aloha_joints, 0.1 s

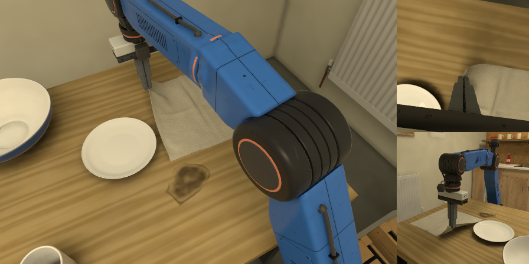R joints 82 29 65 0 86 7, 378 -871 62, 0 0 -100, -100 0 0, 2. Camera 520 -246 647, -27 -54 -80, -89 46 -2
[1.438, 0.500, 1.134, 0.001, 1.500, 0.128, 0.01]

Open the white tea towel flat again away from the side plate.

[1.480, 0.501, 1.052, 0.001, 1.584, 0.087, 0.00]
